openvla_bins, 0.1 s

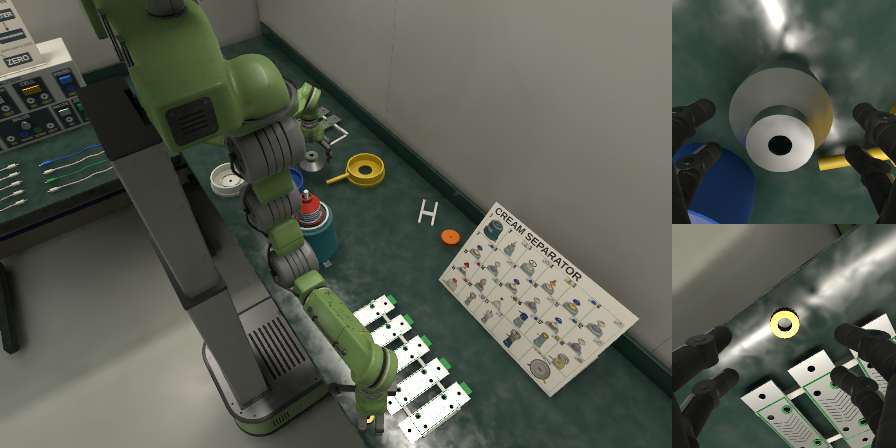R 78 429 1011, 2 64 77, 1 -77 64, 74, tips 19 -45 146, 18 45 146, -18 45 146, -18 -45 147. L -86 -246 1593, 2 65 76, 100 -7 3, 100, tips 18 58 147, 18 -58 147, -18 -58 146, -18 58 146. Base. Camera 1919, -2 -64 -77

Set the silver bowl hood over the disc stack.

128 128 128 128 128 128 151 128 128 128 128 128 128 128 128 128 128 128 128 128 132 133 128 128 128 202 128 128 128 128 128 128 128 128 128 128 128 128 128 128 128
